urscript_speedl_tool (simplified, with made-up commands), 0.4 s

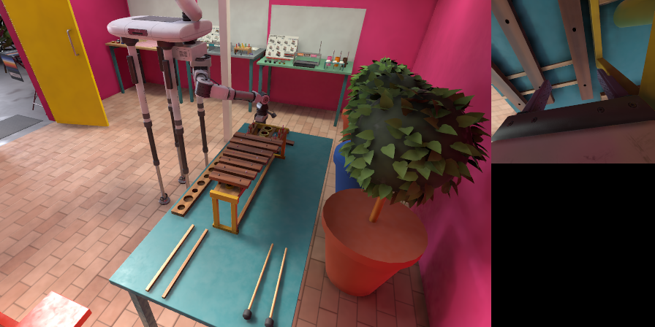R 111 810 1510, 1 100 0, -38 0 -93, 87. Base. Camera 933, 1 58 82, 100 -1 0

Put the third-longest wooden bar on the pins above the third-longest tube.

speedl(in_tool([-0.001, 0.000, 0.118, 0.00, 0.00, 0.00]), a=5)
rq_move(52)
set_base([0.000, 0.000, 0.000])
